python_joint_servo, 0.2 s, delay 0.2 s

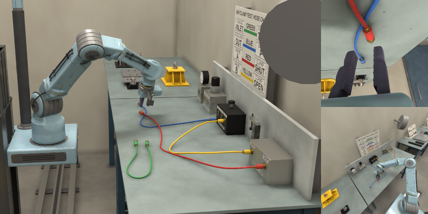R joints 55 43 70 111 -38 68 -108, 482 11 918, -15 38 -91, -94 -35 1, 27. Torso joints 429. Base. Camera 248 -1956 1519, 15 94 -30, 99 -16 2
arm.servo_j([0.958, 0.753, 1.220, 1.942, -0.662, 1.185, -1.878])
arm.gripper.move(0.027)
torso.move(0.429)
base.move(0.000, 0.000, 0.000)

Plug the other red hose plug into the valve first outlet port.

arm.servo_j([0.886, 0.751, 1.170, 2.046, -0.640, 0.987, -1.701])
arm.gripper.move(0.022)
